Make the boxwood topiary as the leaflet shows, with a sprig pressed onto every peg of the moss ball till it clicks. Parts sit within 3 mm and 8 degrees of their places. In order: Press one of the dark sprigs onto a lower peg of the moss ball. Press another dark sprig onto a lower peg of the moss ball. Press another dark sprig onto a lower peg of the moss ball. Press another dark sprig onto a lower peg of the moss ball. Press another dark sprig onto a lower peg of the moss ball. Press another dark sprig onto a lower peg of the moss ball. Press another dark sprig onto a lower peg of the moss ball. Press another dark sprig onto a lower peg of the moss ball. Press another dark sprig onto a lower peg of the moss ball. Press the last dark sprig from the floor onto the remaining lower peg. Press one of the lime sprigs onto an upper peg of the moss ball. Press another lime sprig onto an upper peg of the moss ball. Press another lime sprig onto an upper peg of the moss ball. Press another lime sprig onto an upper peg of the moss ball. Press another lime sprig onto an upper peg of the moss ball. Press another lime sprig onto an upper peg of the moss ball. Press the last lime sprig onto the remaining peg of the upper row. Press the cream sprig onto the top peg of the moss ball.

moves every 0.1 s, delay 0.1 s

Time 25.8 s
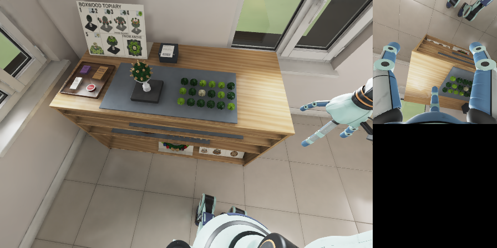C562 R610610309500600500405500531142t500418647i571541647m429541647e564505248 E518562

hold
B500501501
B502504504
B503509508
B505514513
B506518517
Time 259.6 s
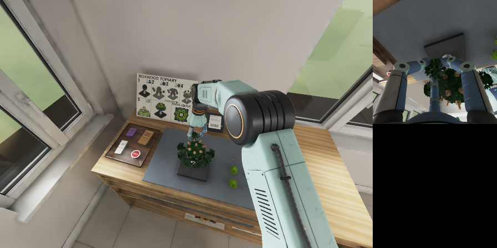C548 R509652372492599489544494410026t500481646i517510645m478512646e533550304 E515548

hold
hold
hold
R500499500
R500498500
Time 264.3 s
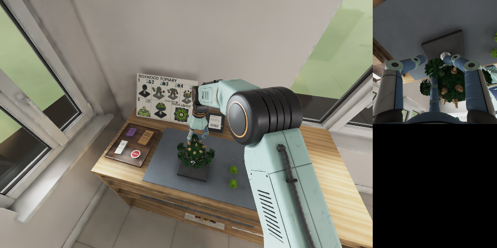C548 R510652368492599489544494410046t500469646i525514647m470515646e534547302 E515548

R501490500m497506501
R501488500m499505501
R501485500m501504501
R501483500
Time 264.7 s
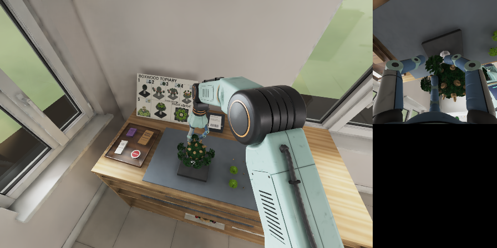C548 R510647369492599490544494410050t500469646i526515647m467521647e534545300 E515548

R502482500m505496500
R505481499m506494499
R515478495498498501500m506494499
R526477492496496503500
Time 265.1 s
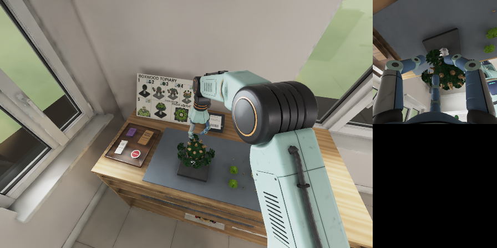C548 R512639368492599489545494411047t500469646i526515647m472517647e536540298 E515548

R538481489494494505500
R545488486492493507500
R549494484492492509500
R549499483493493511500
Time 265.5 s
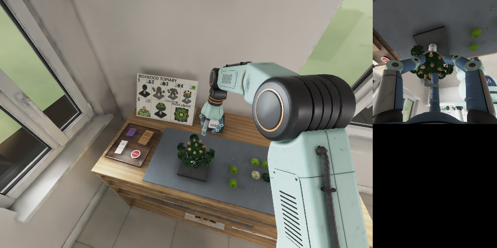C548 R529632362485597479553490416044t500470646i526515647m474515646e548537296 E515548

R549502482494494512500
R550503483495494513500i501500500m499500500
R550505483496495514500
R549508482497496515500t500499500i501501500
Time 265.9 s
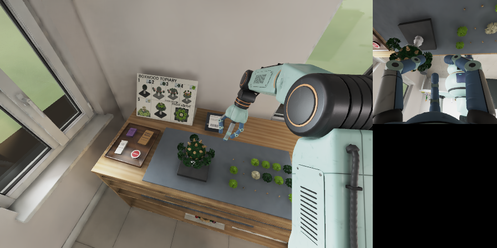C548 R550633355469590470562495422045t500470646i526515647m474515646e562538296 E515548

R549509482499496515500
R550511482502497516500i501501500m499501500
R550512482504498517500t500499500
R549513481505499517500t500498500m498501500
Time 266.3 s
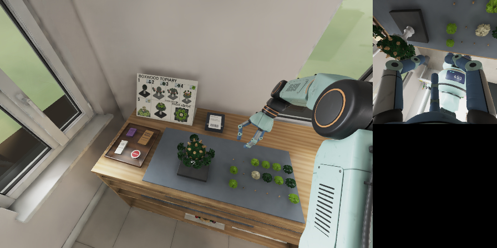C548 R571637347450581469565512425047t500469646i527516647m473516646e579543296 E515548

R546513482507500516500t500499500i501500500
R546514482509500516500t500499500i501501500
R546514482511501515500t500499500
R544514482512502513500t500498500i502501500m499501500
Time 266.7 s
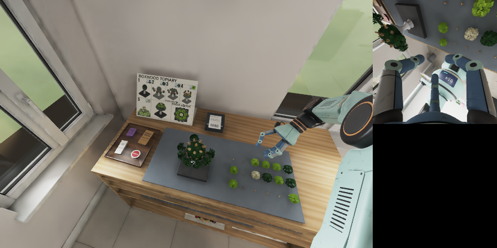C548 R590642339432569478560536428050t500467646i528517647m471516647e596550293 E515548

R543515482514502512500
R540516483514502511500m498501500
R539517484515502510500t500499500
R538518484516502508500t500499500i501501500
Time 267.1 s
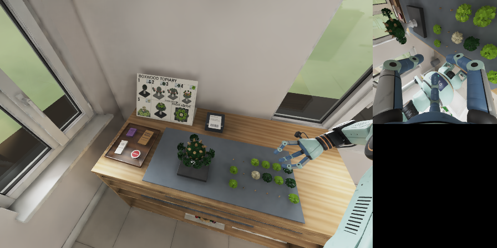C548 R608648332419559493549560437053t500465646i530517647m470517647e611560286 E515548

R537519484517503507500t500499500
R536519484518503505500t500498500i502501500m499501500
R534521485518503504500
R533522486518503503500t500498500i502501500m498501500
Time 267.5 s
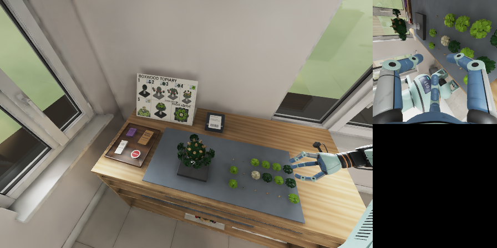C548 R624656326414550511540579454056t500464647i531518647m469518647e624572279 E515548

R531525487518503501500
R530528487518502499500
R524532490517502498500
R517535493514502498500
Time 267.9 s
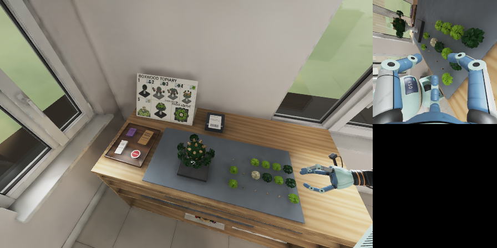C548 R638667321414544527538589475059t500462647i533519647m467519647e632588271 E515548

R507530497508501498500
R500522500503501499500
R498513501501501499500
hold
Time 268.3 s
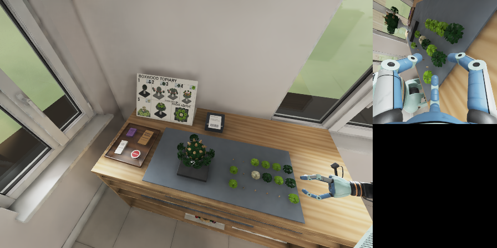C548 R640679320415542533539591484059t500462647i533519647m467519647e634597269 E515548

hold
hold
R499500500
R497502500
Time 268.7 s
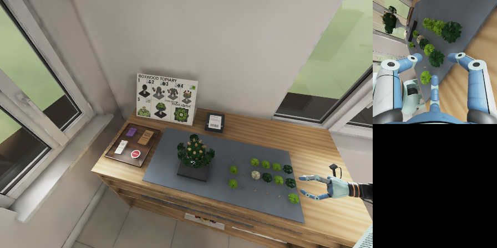C548 R640679320416543533540590484059t500462647i533519647m467519647e634597269 E515548

R496503500
R495504500
R495503501
R495503501
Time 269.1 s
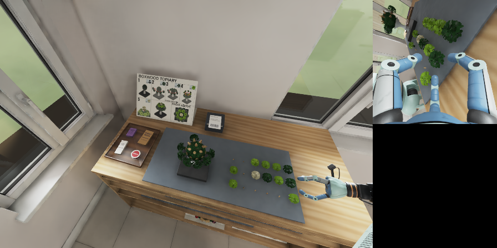C548 R638681320416543533540590484059t500462647i533519647m467519647e633596270 E515548

R496503501t500501500i498499500m502499500
R496503501i499500500m501500500
R495503502
R495502502
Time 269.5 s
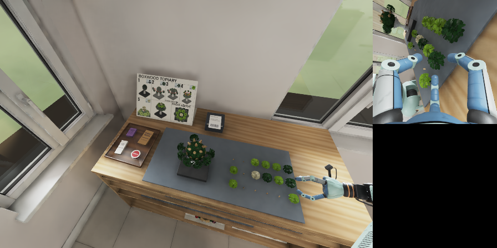C548 R636682320416543533540591484058t500463647i532519647m468518647e633596271 E515548

R495502502
R496502502
R496502502t500502499i497498499m503498499
R495503502t500504499i495497499m505497499
